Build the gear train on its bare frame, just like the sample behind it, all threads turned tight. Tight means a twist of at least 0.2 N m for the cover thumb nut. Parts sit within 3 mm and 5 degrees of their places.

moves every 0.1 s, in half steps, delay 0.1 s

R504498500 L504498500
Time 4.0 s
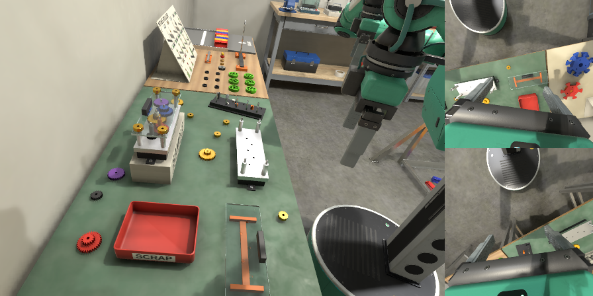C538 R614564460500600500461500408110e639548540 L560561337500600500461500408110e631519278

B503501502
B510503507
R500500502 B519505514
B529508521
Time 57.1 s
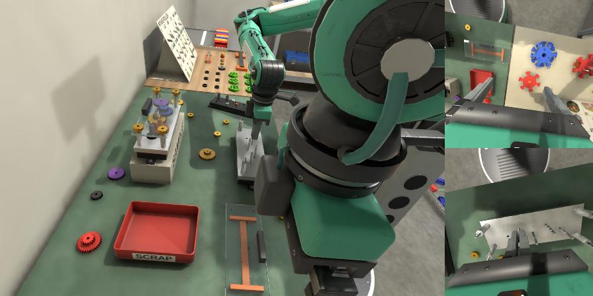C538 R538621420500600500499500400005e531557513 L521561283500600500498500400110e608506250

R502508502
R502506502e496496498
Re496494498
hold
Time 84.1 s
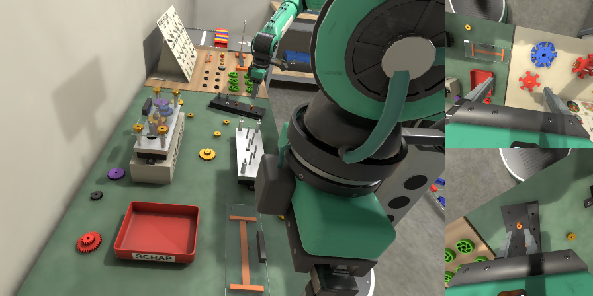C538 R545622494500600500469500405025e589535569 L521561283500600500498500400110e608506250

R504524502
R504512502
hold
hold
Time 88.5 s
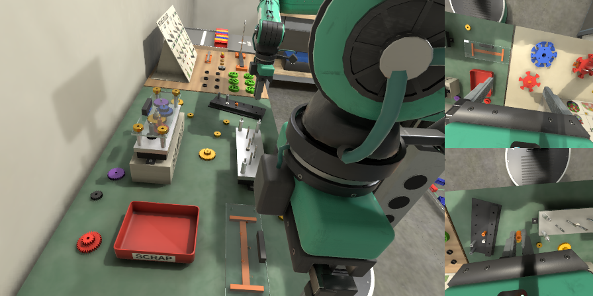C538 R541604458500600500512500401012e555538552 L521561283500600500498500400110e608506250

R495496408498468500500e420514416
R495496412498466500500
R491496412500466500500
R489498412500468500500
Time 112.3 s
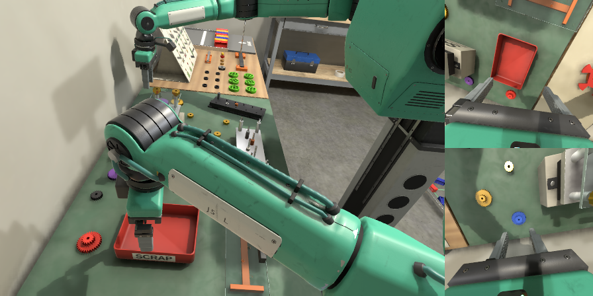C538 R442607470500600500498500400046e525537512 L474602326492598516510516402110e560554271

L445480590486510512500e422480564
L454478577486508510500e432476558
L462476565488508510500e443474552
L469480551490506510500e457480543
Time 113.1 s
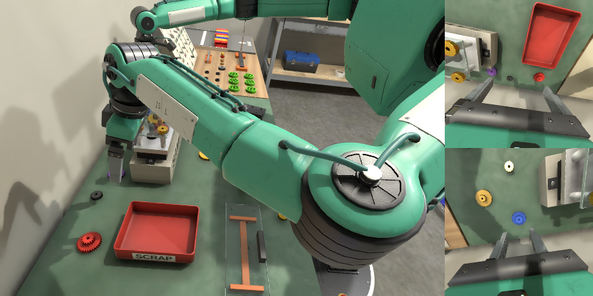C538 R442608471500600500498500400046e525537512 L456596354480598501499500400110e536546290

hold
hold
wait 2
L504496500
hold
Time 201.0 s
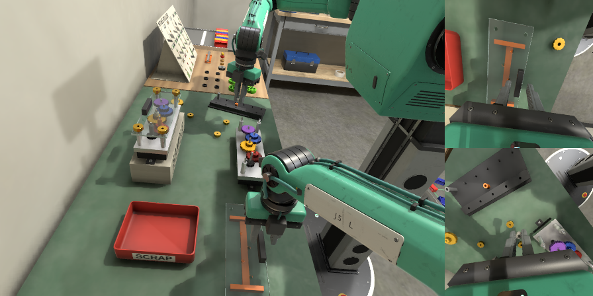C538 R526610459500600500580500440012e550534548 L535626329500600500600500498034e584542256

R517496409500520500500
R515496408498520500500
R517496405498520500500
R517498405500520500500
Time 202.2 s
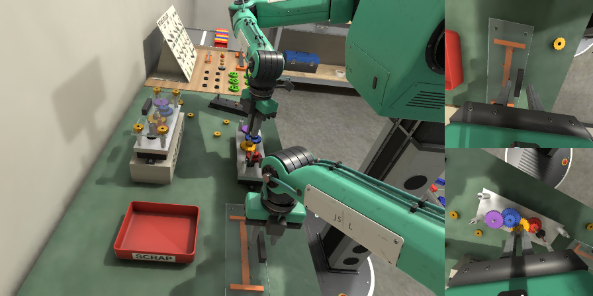C538 R534613413500600500556500417012e524547505 L535627329500600500600500498034e584542256

hold
hold
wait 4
R502500504
hold
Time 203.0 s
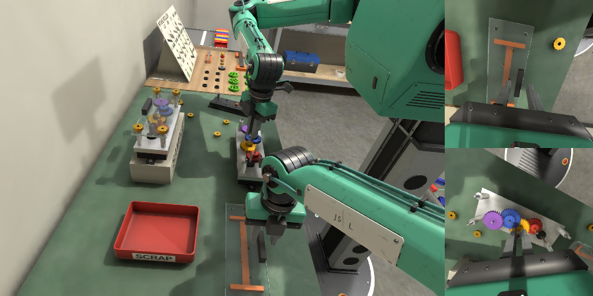C538 R534614413500600500556500417012e525548505 L535627329500600500600500498034e584542256

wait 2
R500500500
R498502498
R500502498
hold
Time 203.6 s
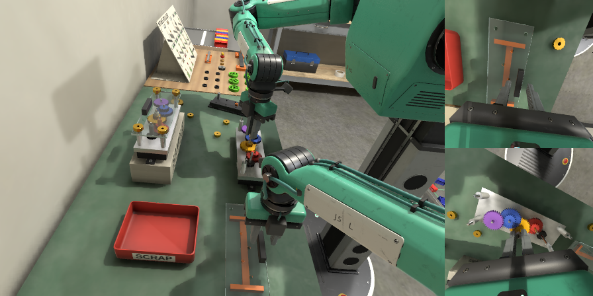C538 R534615413500600500556500417012e525548505 L535627329500600500600500498034e584542256

R502502500
R502506500
R504508502
R504508502
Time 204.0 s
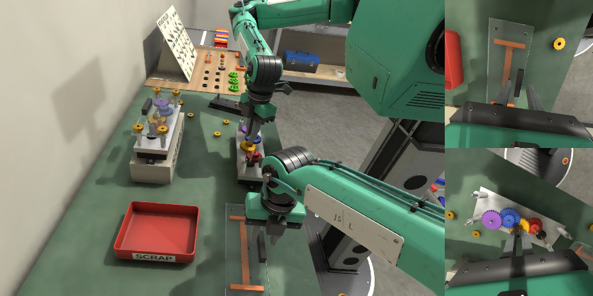C538 R534616412500600500556500417012e525549504 L535627329500600500600500498034e584542256

R502506502
R500506502
R500504502
hold
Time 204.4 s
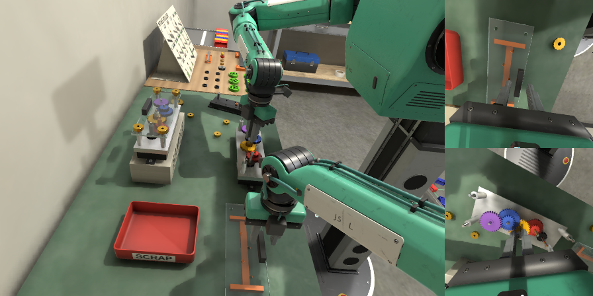C538 R534617412500600500556500417012e525550504 L535627329500600500600500498034e584542256

hold
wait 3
R502502500
R502506500
R504508502
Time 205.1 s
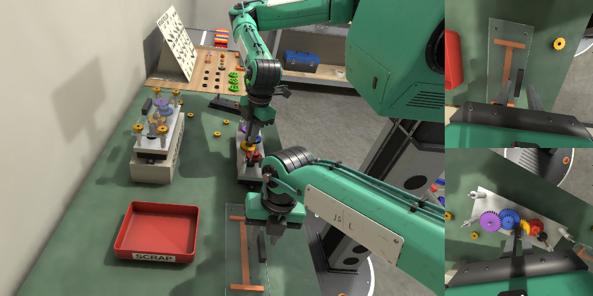C538 R534618412500600500556500417012e525550504 L535627329500600500600500498034e584542256

R502506502
R502504500
R502504500
hold
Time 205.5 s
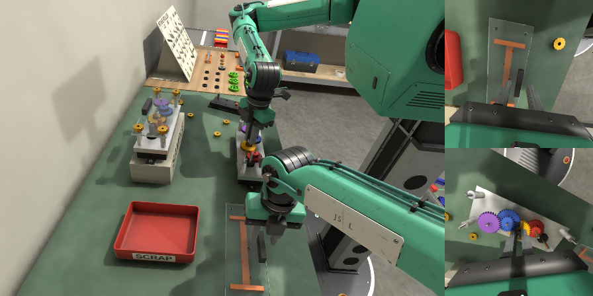C538 R534619412500600500556500417012e525551504 L535627329500600500600500498034e584542256

hold
hold
R502500502500502500514
R502500502500502500509
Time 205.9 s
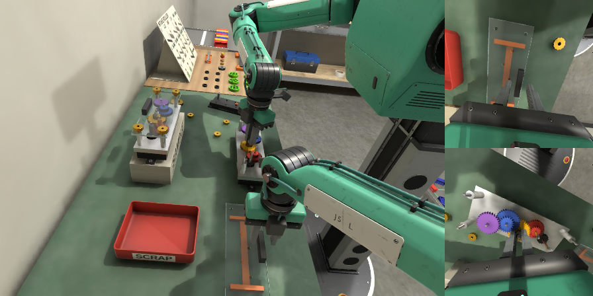C538 R534620412500600500556500417012e525551504 L535627329500600500600500498034e584542256

hold
hold
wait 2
R500482502
R500466504
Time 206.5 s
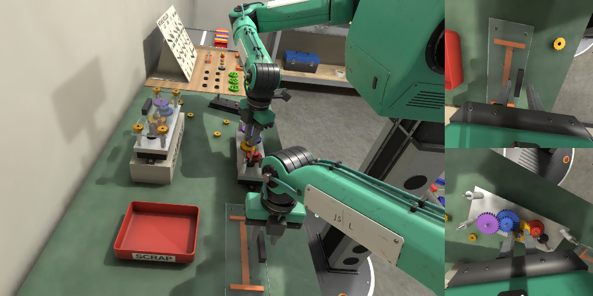C538 R534620412500600500555500417021e525551504 L535627329500600500600500498034e584542256

R500456510500498502500e494468508
R503456524500496500504
R499466550500488500500
R498482576500482500500
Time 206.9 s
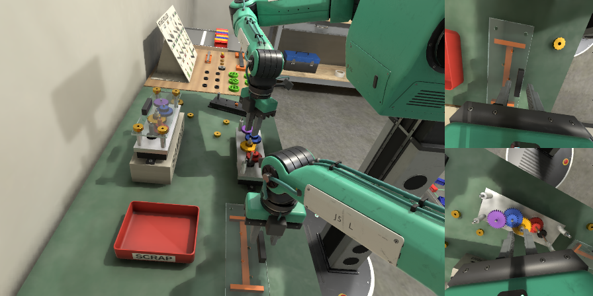C538 R534611415500600500557500418021e525546506 L535627329500600500600500498034e584542256

R495492590500480500500
R495496596500480500500
R495498594500480500500
R495498594502480500500e550472583
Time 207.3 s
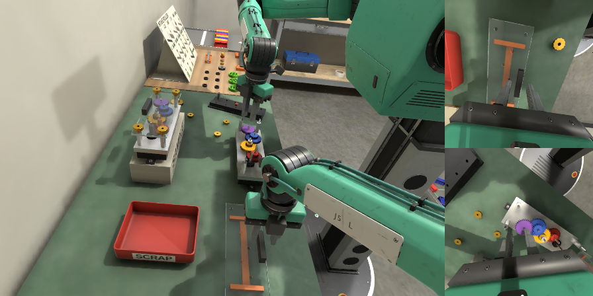C538 R532610434500600500569500428025e532541524 L535627329500600500600500498034e584542256

R497498592502480500500e554470578
R499500592500480500500e560474576
R497508592500480500500
R495512590500478500505
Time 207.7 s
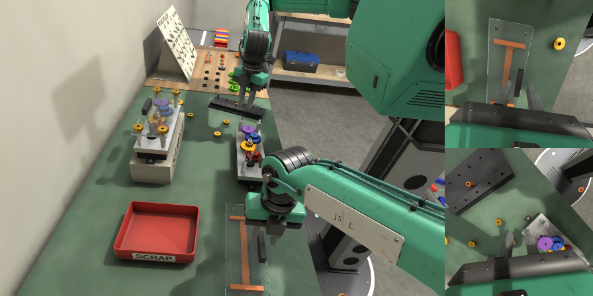C538 R531610451500600500578500437025e544535541 L535627329500600500600500498034e584542256

R497512590502478500500
R497512592502480500497
R495512592500480500500
R495514592500480500500e571482546
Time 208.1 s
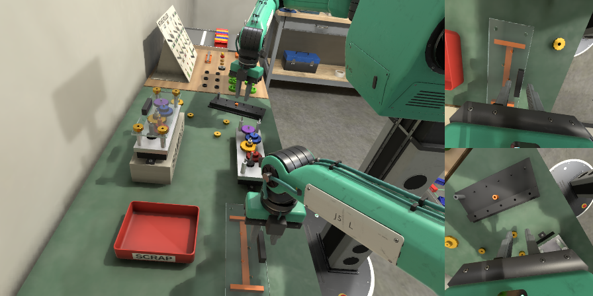C538 R529613473500600501588500452027e559533555 L535626329500600500600500498034e584542256

R499516592500478500500e567482538
R500518584500480500500e563488532
R500524566500484500500e545496521
R499532546502488502500
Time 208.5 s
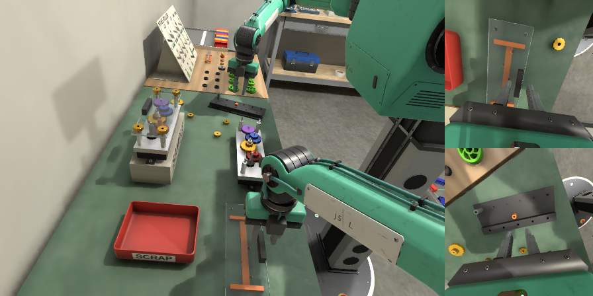C538 R528617492500600500594500465027e574530564 L535626329500600500600500498034e584542256

R501540524
R502540508
R502534502500500500500
R502524500
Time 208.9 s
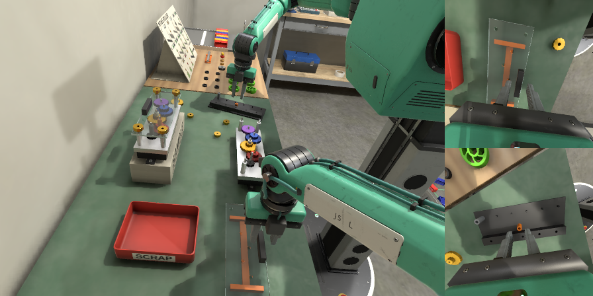C538 R528625496500600501595500469027e577531565 L535627329500600500600500498034e584542256

R502512500
hold
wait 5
R500500498
hold
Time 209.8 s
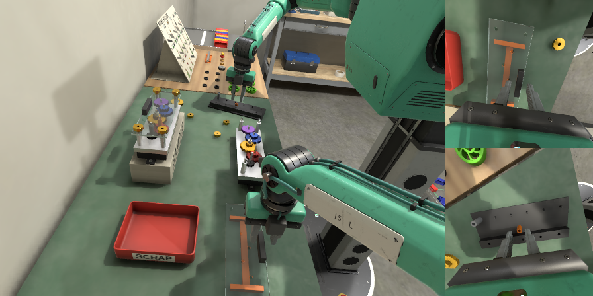C538 R528628496500600500595500469027e576532565 L535626329500600500600500498034e584542256

hold
R502498500
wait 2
R502502500
R504508500500500500497
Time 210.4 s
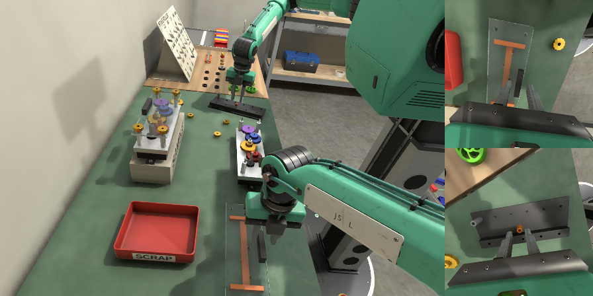C538 R528628496500600500595500469027e576532565 L535626329500600500600500498034e584542256

R504516500500500500507
R504520500500498500500
R504520500
R502520502500500500500
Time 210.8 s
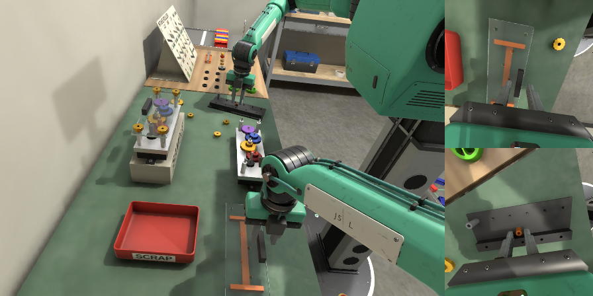C538 R528631496500600500595500470024e575534564 L535626329500600500600500498034e584542256

R500516502
R500514500
R502510498
R502506500
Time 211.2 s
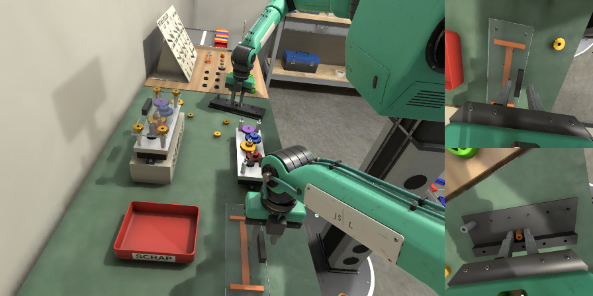C538 R528635496500600500595500470024e574535563 L535626329500600500600500498034e584542256

R502502500
hold
hold
hold
R502498500500500500476
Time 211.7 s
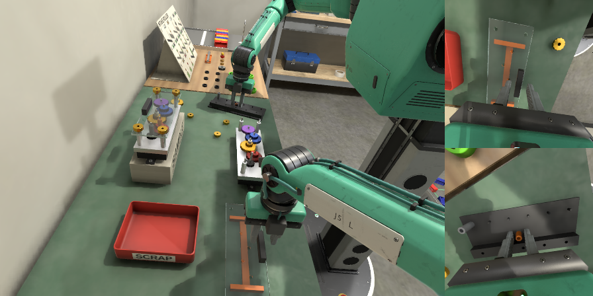C538 R528636496500600500595500470024e574536563 L535626329500600500600500498034e584542256

hold
hold
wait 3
R502496500
R502492500
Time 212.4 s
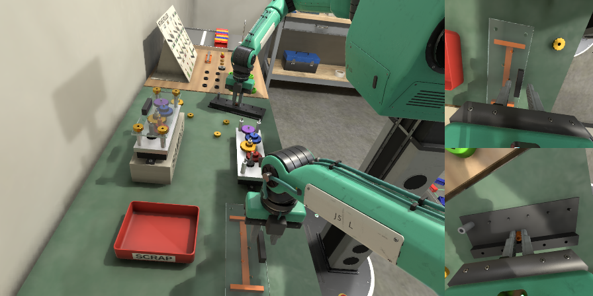C538 R528636496500600500595500470012e574536563 L535626329500600500600500498034e584542256

R504486500
R504482500
R502478500
R502476500
